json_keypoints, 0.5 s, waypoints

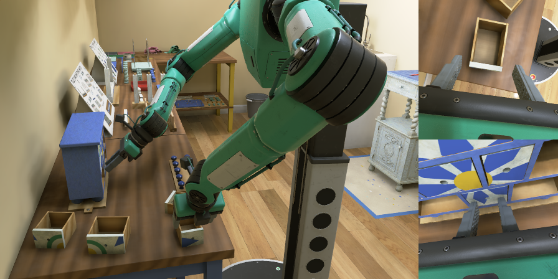R 593 -30 67, 74 10 -66, 13 -99 -1, 30. L 321 319 80, 12 -54 -84, -98 -22 0, 79. Base. Camera 343 1092 625, -7 -92 -39, -100 7 1
{"right": {"points": [503.8, -42.2, 146.9, 589.5, -5.2, 67.5, 596.0, -54.9, 67.1]}, "left": {"points": [306.6, 383.5, 180.5, 272.5, 308.5, 80.2, 369.1, 329.9, 80.2]}, "base": [0.0, 0.0, 0.000]}

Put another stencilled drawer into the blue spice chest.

{"right": {"points": [476.3, -44.7, 147.5, 562.3, -9.2, 67.6, 567.9, -58.9, 67.2]}, "left": {"points": [306.5, 383.4, 180.5, 272.5, 308.4, 80.2, 369.1, 329.8, 80.1]}}
